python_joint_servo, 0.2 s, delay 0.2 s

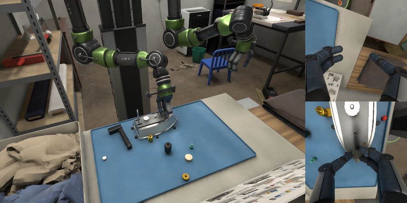R joints -49 -5 100 -32 -69 -126, 381 43 880, 1 0 -100, -100 -1 -1, 14, tips 0 -17 144, 12 16 146, -12 14 145. L joints 23 -3 121 -41 -105 -117, 380 422 1018, 0 0 -100, -20 98 0, 60, tips 0 39 137, 12 -38 138, -12 -38 138. Torso joints 749. Base. Camera 975 -220 1419, -76 26 -59, 36 93 -4
right.servo_j([-0.859, -0.091, 1.739, -0.554, -1.197, -2.204])
right.gripper.move(0.014)
right.move_thumb(0.000, -0.017, 0.144)
right.move_index(0.012, 0.016, 0.146)
right.move_middle(-0.012, 0.014, 0.145)
left.servo_j([0.397, -0.049, 2.110, -0.708, -1.825, -2.034])
left.gripper.move(0.060)
left.move_thumb(0.000, 0.039, 0.137)
left.move_index(0.012, -0.038, 0.138)
left.move_middle(-0.012, -0.038, 0.138)
torso.move(0.749)
base.move(0.000, 0.000, 0.000)

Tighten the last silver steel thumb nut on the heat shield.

right.servo_j([-0.866, -0.083, 1.732, -0.580, -1.237, -2.140])
right.gripper.move(0.000)
right.move_thumb(0.000, 0.005, 0.134)
right.move_index(0.012, -0.001, 0.139)
right.move_middle(-0.012, 0.000, 0.139)
left.servo_j([0.397, -0.050, 2.111, -0.708, -1.825, -2.034])
left.move_index(0.012, -0.037, 0.138)
left.move_middle(-0.012, -0.037, 0.138)
